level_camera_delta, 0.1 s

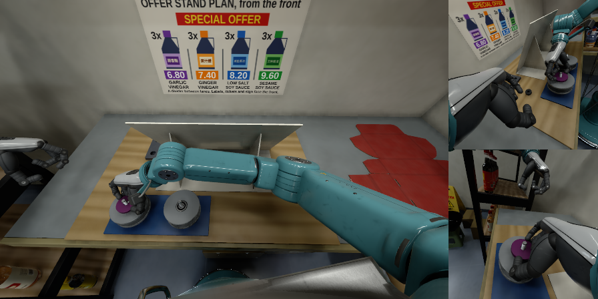R -270 441 179, -30 87 -39, -86 -7 51, 28, tips 17 18 107, 16 77 108, 7 44 63. L -447 363 230, 35 89 -30, -65 0 -76, 18, tips 17 -23 107, 17 -70 108, 6 -43 74. Base. Camera 526, 0 75 66, 100 0 0

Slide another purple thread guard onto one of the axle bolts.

R500506500500500500501t500499500i500502502m500500500 L500500500t499501500i500499500m500500500 B500500500
